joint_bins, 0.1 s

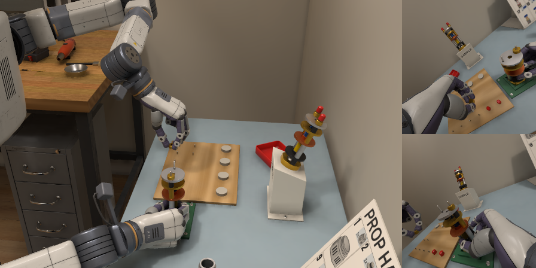R joints 21 50 -40 106 94 -16 27, 539 -107 864, 5 93 -36, 99 -1 12, 8, tips 22 30 124, 17 63 125, 6 43 72, -10 40 64, -21 39 58. L joints 102 29 -103 119 57 -80 95, 508 46 935, 2 0 -100, -100 0 -2, 5, tips 15 -38 124, 24 -58 125, 6 -58 125, -10 -43 56, -22 -42 51. Torso joints 629. Base. Camera 677 -840 1475, -9 86 -50, 99 11 1

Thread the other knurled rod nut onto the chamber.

128 128 128 128 128 128 128 22 128 128 128 128 128 128 128 128 128 128 128 128 128 128 128 131 117 132 118 135 125 126 0 128 128 128 128 128 128 128 128 128 128 128 128 128 128 128 128 128 128 128
